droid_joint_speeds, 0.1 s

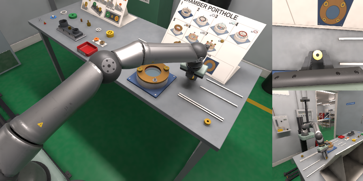R joints -2 71 -45 44 59 57 141, 829 -147 18, 42 4 -91, 9 -100 0, 25. Torso joints 506. Base. Camera 174 -328 621, 50 41 -76, 66 -75 2

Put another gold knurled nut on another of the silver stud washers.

[0.01, -0.15, -0.05, -0.09, -0.10, 0.19, 0.11, 0.89, -0.001, 0.000, 0.000, 0.00]
